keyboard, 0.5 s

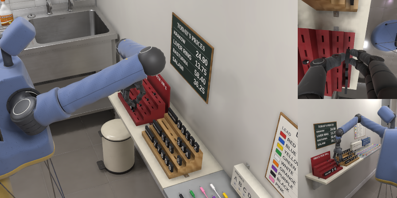R -71 1330 1857, 8 100 3, -92 8 -38, 7, tips 0 -15 175, 15 15 177, -15 14 178. Base. Camera 1449, 0 58 82, 100 -1 0

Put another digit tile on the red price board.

> a2 f17 w2 x7
